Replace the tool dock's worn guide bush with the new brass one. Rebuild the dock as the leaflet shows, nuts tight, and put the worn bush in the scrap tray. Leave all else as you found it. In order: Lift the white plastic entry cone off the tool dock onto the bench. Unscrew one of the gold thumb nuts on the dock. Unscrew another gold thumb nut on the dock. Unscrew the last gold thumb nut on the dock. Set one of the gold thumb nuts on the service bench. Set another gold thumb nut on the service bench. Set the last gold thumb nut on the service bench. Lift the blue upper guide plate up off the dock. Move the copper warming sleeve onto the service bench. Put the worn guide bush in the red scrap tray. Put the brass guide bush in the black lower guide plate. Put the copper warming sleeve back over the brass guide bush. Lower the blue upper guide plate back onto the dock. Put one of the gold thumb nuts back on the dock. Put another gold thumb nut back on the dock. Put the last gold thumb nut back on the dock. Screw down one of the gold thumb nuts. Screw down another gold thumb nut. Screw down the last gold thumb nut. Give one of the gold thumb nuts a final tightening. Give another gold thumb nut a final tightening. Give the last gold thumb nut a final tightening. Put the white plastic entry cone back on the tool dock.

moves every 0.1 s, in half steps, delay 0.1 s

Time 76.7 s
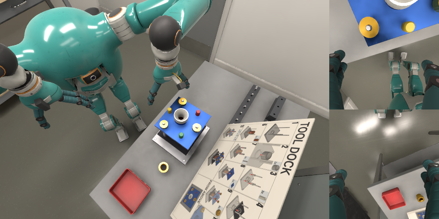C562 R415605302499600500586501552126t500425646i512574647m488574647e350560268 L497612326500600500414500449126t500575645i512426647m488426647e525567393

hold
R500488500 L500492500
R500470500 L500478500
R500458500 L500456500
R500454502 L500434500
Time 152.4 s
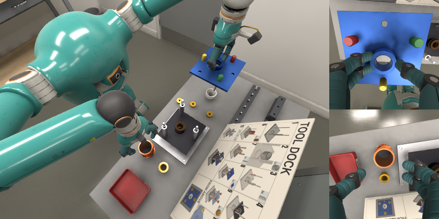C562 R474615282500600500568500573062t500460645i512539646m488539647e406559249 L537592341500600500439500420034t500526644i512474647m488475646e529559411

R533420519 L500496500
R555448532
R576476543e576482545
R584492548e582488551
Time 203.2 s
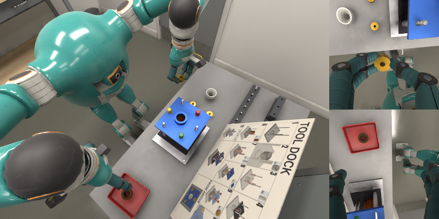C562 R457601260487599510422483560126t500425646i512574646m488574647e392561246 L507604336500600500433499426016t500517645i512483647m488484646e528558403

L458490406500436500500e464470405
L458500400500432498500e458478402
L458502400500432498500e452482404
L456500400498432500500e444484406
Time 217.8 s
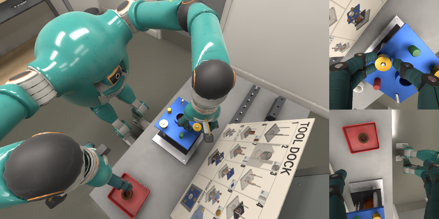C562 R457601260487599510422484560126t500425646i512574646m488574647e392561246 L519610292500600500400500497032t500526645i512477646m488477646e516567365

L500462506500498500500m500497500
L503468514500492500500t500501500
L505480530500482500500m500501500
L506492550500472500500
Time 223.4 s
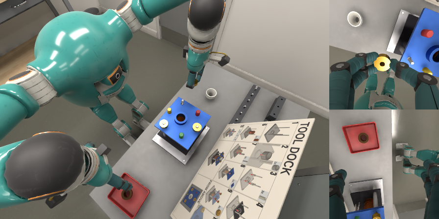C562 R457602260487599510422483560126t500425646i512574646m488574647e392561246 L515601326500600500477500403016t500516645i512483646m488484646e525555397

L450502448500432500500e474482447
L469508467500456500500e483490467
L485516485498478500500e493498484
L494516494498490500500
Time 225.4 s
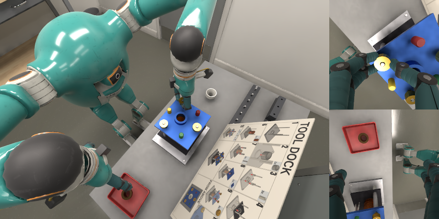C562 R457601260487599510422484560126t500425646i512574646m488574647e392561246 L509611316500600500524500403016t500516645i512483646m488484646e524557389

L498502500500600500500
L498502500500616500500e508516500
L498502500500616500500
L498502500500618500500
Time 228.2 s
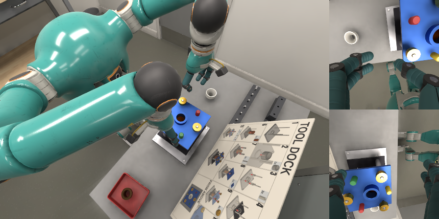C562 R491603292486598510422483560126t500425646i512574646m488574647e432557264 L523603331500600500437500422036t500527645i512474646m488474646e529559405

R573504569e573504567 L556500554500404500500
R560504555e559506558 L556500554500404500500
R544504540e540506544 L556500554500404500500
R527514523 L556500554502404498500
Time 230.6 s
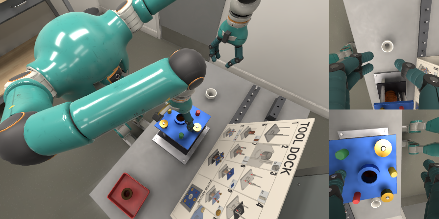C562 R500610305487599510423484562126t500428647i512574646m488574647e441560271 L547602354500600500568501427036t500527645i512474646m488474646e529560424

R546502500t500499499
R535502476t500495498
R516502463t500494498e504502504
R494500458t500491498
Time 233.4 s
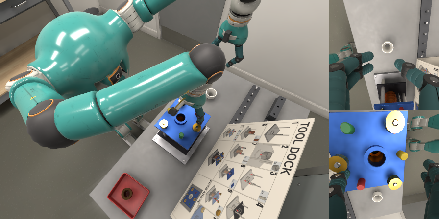C562 R509611305487599511421483559126t500431647i512574646m488574647e447563275 L547603354500600500568501427036t500527645i512474646m488474646e529560424

R472500459t500494498e471490469
R459498476
R454500498
R463500524t500505502
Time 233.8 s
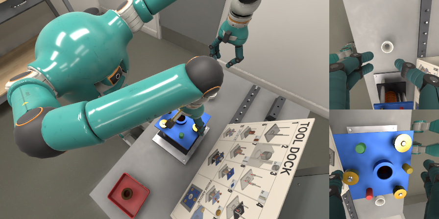C562 R504611298487599510422484560126t500420643i512574646m488574647e440561268 L547603354500600500568501427036t500527645i512474646m488474646e529560424

R478500541t500506502
R502498546t500507503
R526498545
R545502530t500502501e536502539
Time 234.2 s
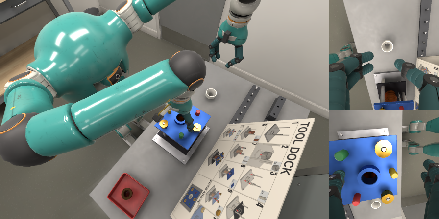C562 R500611305487599510423484562126t500428647i512574646m488574647e442561270 L547602354500600501568501427036t500527645i512474646m488474646e529560424

R546504502
R528500493t500496499
R508500494t500495498
Rt500495498
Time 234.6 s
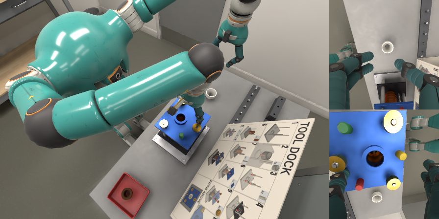C562 R508611307487599510422483560126t500428647i512574646m488574647e446562275 L547603354500600500568501427036t500527645i512474646m488474646e529560424

hold
R502500496t500496498
R505500482t500496498
R507500466
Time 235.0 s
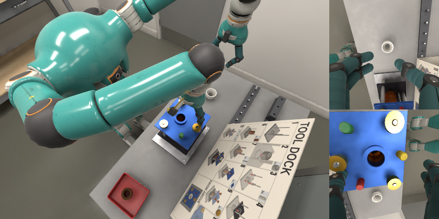C562 R508611306487599510421483560126t500426646i512574646m488574647e446562275 L547603354500600500568501427036t500527645i512474646m488474646e529560424

R494500458
R476500463
R461500482t500501501
R458498502t500503502e467484473
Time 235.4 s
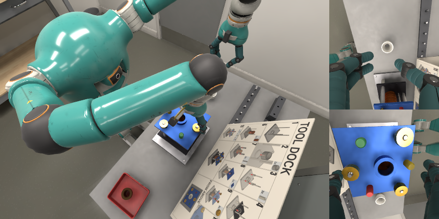C562 R506611299487599510422483560126t500421643i512574646m488574647e442562270 L547603354500600500568501427036t500527645i512474646m488474646e529560424

R467498523t500505503
R480498539t500506503
R502500546t500507503
R524500547t500507503
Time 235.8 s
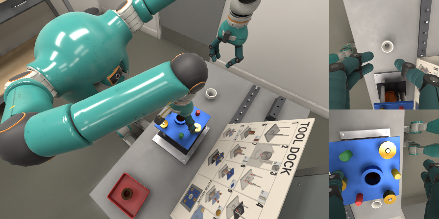C562 R499611302487599509423484562126t500422644i512574646m488574647e439560269 L547602354500600500568501427036t500527645i512474646m488474646e529560424

R534500543t500504501
R527496525t500499499
R511482512t500498499
R500468504t500497499
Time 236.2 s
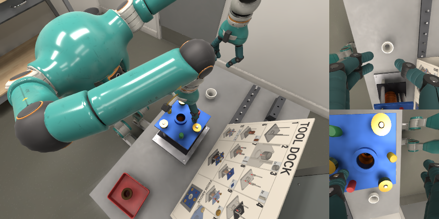C562 R505610310487599510422483560126t500428646i512574646m488574647e445560274 L548603354499600500568501427036t500527645i512474646m488474646e529560424

R498466506
R499472514e499480514
R493482528
R488492545
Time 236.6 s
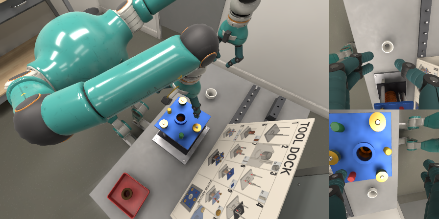C562 R504603312487599510422484560126t500425646i512574646m488574647e444556277 L547603354500600500568501427036t500527645i512474646m488474646e529560424

R481500569
R480500583
R483500573e509486526
R486504553e507490520
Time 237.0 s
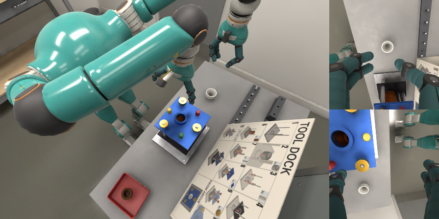C562 R500603327487599510422484560126t500425646i512574646m488574647e446554282 L547603354500600500568501427036t500527645i512474646m488474646e529560424

R491514530e504500508
R497524514e506508500
R500530504e504512494
R500530500e504512494
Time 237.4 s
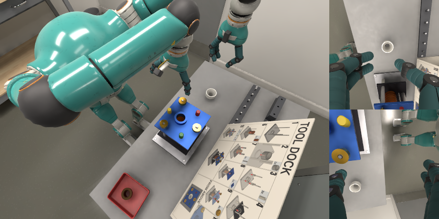C562 R499607333487599510422484560126t500425646i512574646m488574647e447555282 L547602354500600500568501427036t500527645i512474646m488474646e529560424

R500518500
R500504500
hold
hold
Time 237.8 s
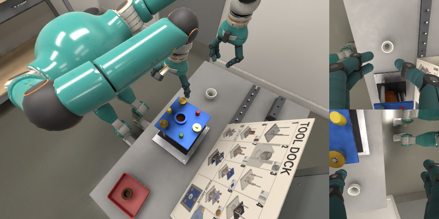C562 R499610333487599510422484560126t500425646i512574646m488574647e447556282 L547603354500600500568501427036t500527645i512474646m488474646e529560424

R498500492
R495502484
R501502474
R505500466
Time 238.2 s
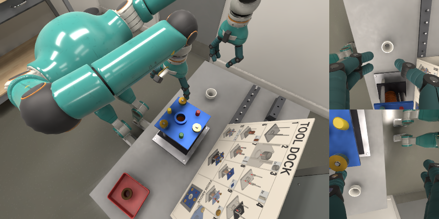C562 R499610331487599510421483560126t500426646i512574646m488574647e446557280 L547603354500600500568501427036t500527645i512474646m488474646e529560424

R494500458
R474500461
R459500478e471492469
R456500500e475486481
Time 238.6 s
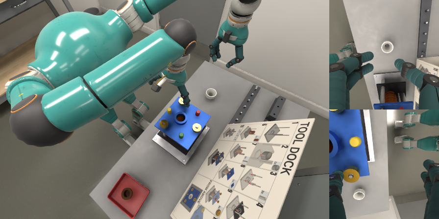C562 R495610323487599510421484560126t500421644i512574646m488574647e442557273 L547603354500600500568501427036t500527645i512474646m488474646e529560424

R465500524t500506502e488486497
R478500541500500502500t500507503
R500500546
R524500545t500506503
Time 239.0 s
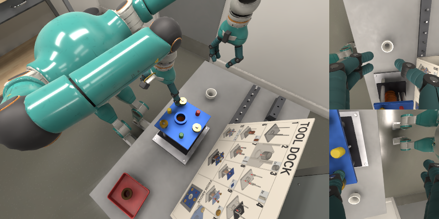C562 R489610329487599510423484562126t500427646i512574646m488574647e441555274 L547602354500600501568501427036t500527645i512474646m488474646e529560424

R545502526t500502501
R548502498t500499499
R533502475t500495498
R516502463t500494497e496502492
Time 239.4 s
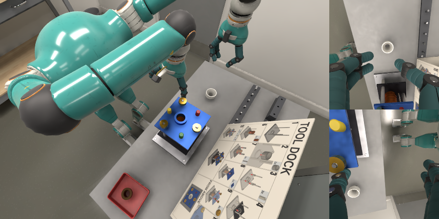C562 R498610331486598510422483560125t500432648i512574646m488574647e447557280 L547603354500600500568501427036t500527645i512474646m488474646e529560424

R496502456t500492497
R474500457t500492497
R457500476
R454500500
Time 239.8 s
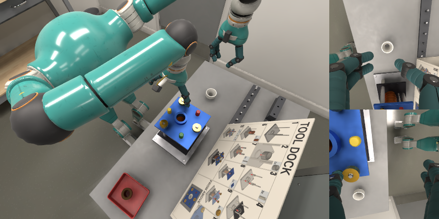C562 R495611323487599510421483560126t500420643i512574646m488574647e442557274 L547603354500600500568501427036t500527645i512474646m488474646e529560424

R465500524t500504502
R480500539t500506503e498486510
R500498546t500507503
R524498545t500507503
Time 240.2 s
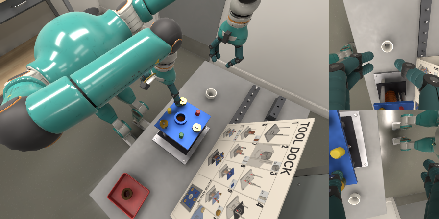C562 R489611328486599509424483563126t500422644i512574646m488574647e441554274 L547602354500600501568501427036t500527645i512474646m488474646e529560424

R547500532t500506502
R552504502
R537502476t500496499
R516500461t500493498
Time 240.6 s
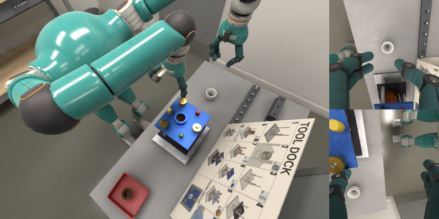C562 R498611331486599510422483560125t500432648i512574646m488574647e447557280 L548603355500600500568501427036t500527645i512474646m488474646e529560425

R494502456t500492497e483498477
R474502457t500493497
R459500476t500499499
R456500498
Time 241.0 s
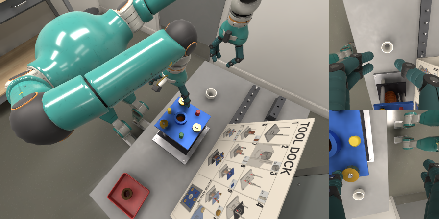C562 R495611323487599510421483559126t500420643i512574646m488574647e442557274 L547603354500600500568501427036t500527645i512474646m488474646e529560424

R463500524t500505502
R476498539t500506503
R500498546t500508504e513490525
R524500545t500508504
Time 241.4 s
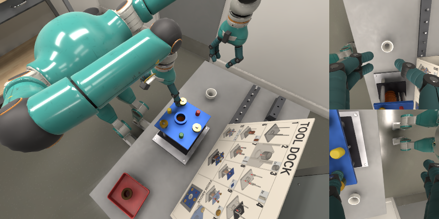C562 R489611328486599509424483563126t500424645i512574646m488574647e441555274 L547602354500600501568501427036t500527645i512474646m488474646e529560424

R545502532
R552504502
R537502476t500496499
R514500463t500495498
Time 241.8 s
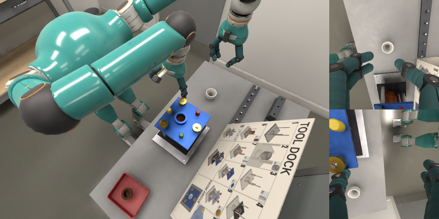C562 R499611331486599510422483560126t500431648i512574646m488574647e447557280 L548603355500600500568501427036t500527645i512474646m488474646e529560425

R492500458t500494497e481498475
R474500457t500495497e470492465
R459498476e469490467
R454500500e473488477
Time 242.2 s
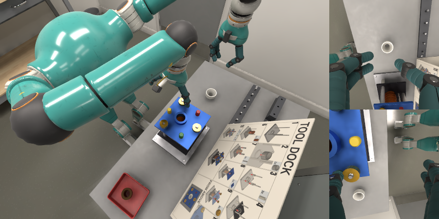C562 R495611323487599510421483560126t500421643i512574646m488574647e442557274 L547602354500600500568501427036t500527645i512474646m488474646e529560424

R463500524t500504502
R478500539t500506503
R500500546t500507504
R524500545t500507503
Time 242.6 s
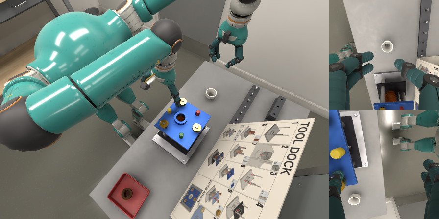C562 R489611328486599509424484563126t500424645i512574646m488574647e441555274 L547602354500600501568501427036t500527645i512474646m488474646e529560424

R545502532
R550502506
R530500493t500495499
Rt500494498
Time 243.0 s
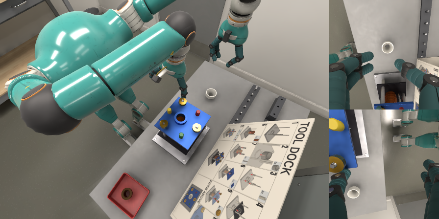C562 R498611332486599510422483560126t500429647i512574646m488574647e447557280 L548603354500600500568501427036t500527645i512474646m488474646e529560425

hold
R500500500t500496498
R502500496
R505500482t500497498
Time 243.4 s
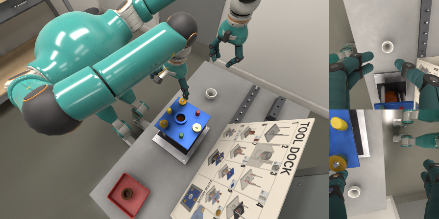C562 R498611332486599510422483560126t500426646i512574646m488574647e447557280 L547603354500600500568501427036t500527645i512474646m488474646e529560424

R507500466e491498488
R494500458t500496498e481496477
R474498463e473494469
R461500480t500501501
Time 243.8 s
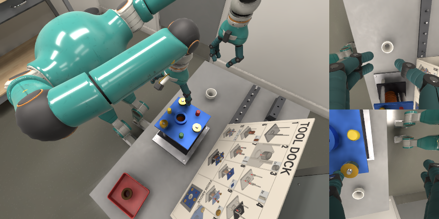C562 R497611324487599510422483560126t500421643i512574646m488574647e443557275 L547603354499600500568501427036t500527645i512474646m488474646e529560424

R456500498t500503502
R464496506t500505503
R472492505t500505502
R484480503t500504502
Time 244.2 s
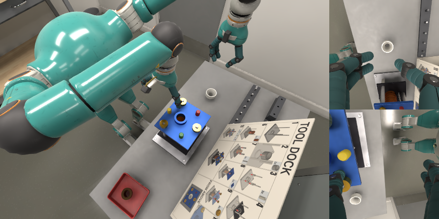C562 R489610324487599510422483560126t500424645i512574646m488574647e439556271 L547603354500600500568501427036t500527645i512474646m488474646e529560424

R494468500t500501500
R498466494e490482504
R495472488
R487484473
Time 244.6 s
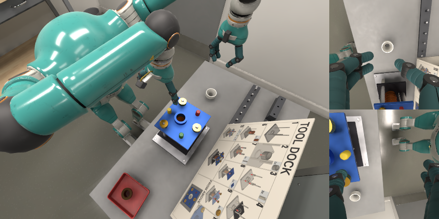C562 R488604323487599510422483560126t500425646i512574646m488574647e437552271 L547603354500600500568501427036t500527645i512474646m488474646e529560424

R480494459
R478500453
R478504457
R485514473e479506479
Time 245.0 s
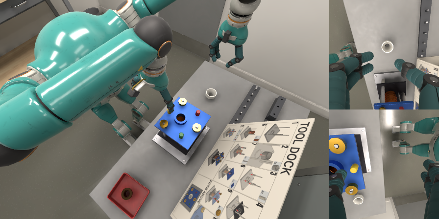C562 R483603314487599510422483560126t500425645i512574646m488574647e431554264 L547603354500600500568501427036t500527645i512474646m488474646e529560424

R493524486e489504488
R500530494
R500530498
R500518500
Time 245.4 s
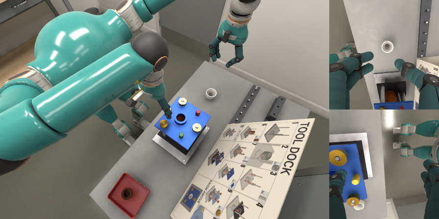C562 R482609312486599510422483560126t500425645i512574646m488574647e429556262 L547603354500600500568501427036t500527645i512474646m488474646e529560424

hold
hold
R498502494
R495504486
R501502474
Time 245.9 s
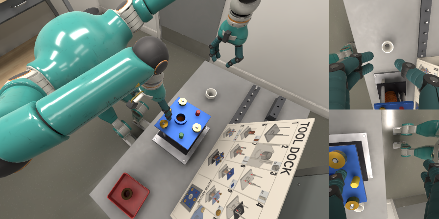C562 R482610311486599510422483560126t500425645i512574646m488574647e429557261 L547603354500600500568501427036t500527645i512474646m488474646e529560424

R506500464
R494500460
R474500463e465498479
R459500480
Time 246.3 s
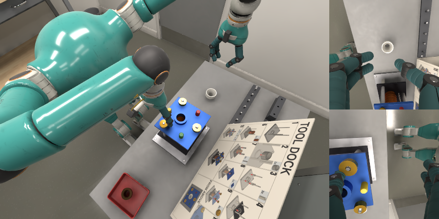C562 R482610304487599510421483559126t500422644i512574646m488574647e425558258 L548603354499600500568501427036t500527645i512474646m488474646e529560424

R456500502t500504502
R465500524t500505503
R478500539500500500500t500507503
R500500546t500508504
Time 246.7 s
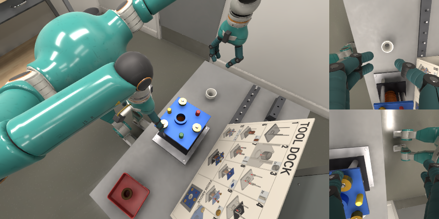C562 R473611304486599510423483561126t500421644i512574646m488574647e420557256 L547602354500600500568501427036t500527645i512474646m488474646e529560424

R526500545t500507503
R545502526t500503501e539498524
R548502498t500499499e529500519
R535500476t500495498
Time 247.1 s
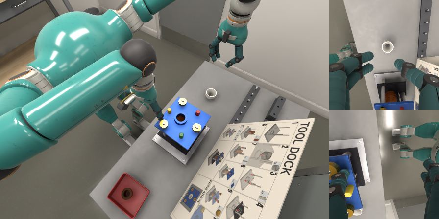C562 R479611311486599510422483561124t500433649i512574646m488574647e428556261 L547603355500600500568501427036t500527645i512474646m488474646e529560425

R516500463t500492497
R496500456t500490496
R474502455t500489496
R457500474t500496498
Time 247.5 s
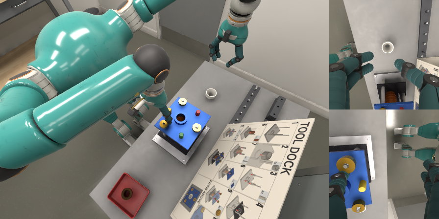C562 R482611305486599510421483559126t500423644i512574646m488574647e425558258 L548603355499600500568501427036t500527645i512474646m488474646e529560424

R454500498
R465500524t500503501e480486497
R480500539t500505502e498484508
R502498544t500508504
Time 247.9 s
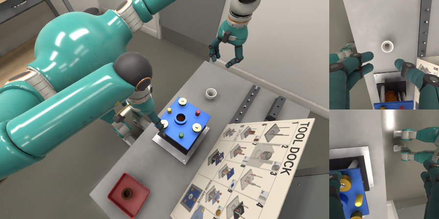C562 R473611304487599510423483561126t500418642i512574646m488574647e420556256 L547603354500600500568501427036t500527645i512474646m488474646e529560424

R526498545t500508504
R547500534t500507503
R556504506
R541502476
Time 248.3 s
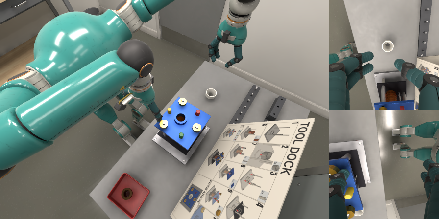C562 R479611311486599510423483562124t500433648i512574646m488574647e428556261 L547603355500600500568501427036t500527645i512474646m488474646e529560425

R518502461t500493498
R494502456t500492497
R474502457t500492497e465498479
R459500476t500498499
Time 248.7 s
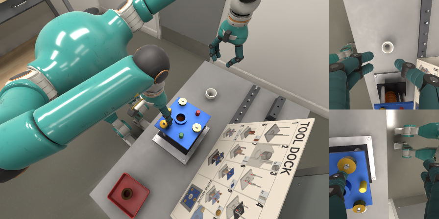C562 R482611304487599510421483559126t500422644i512574646m488574647e425558258 L548603355499600500568501427036t500527645i512474646m488474646e529560424

R456500500t500502501
R465500522t500505502
R478500539t500507503
R500498546t500509504
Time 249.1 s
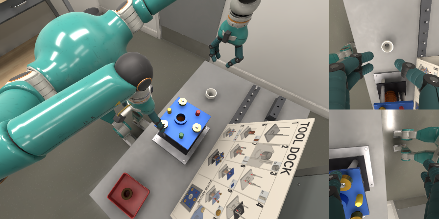C562 R474611304487599510423483561126t500418642i512574646m488574647e420557256 L547603354500600500568501427036t500527645i512474646m488474646e529560424

R524498545t500508504
R547500530t500506503e539498524
R552502500e533502519
R535500476t500496499e514506505
